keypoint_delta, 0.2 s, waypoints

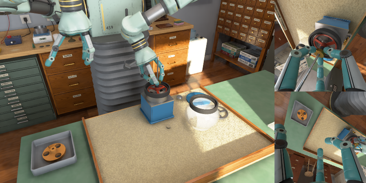R -186 257 595, 0 100 0, 92 0 39, 82, tips 0 -101 137, 20 12 146, -20 11 146. L 67 425 733, 41 88 -23, -77 47 43, 24, tips 0 19 145, 18 -10 146, -19 -10 146. Base. Camera 1393, -2 55 84, 100 3 0

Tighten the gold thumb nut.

R500500500504500502495500498t500500500i500500500m500499499 L521499522480493463440508458t500493497i487507494m514505493 B500500500
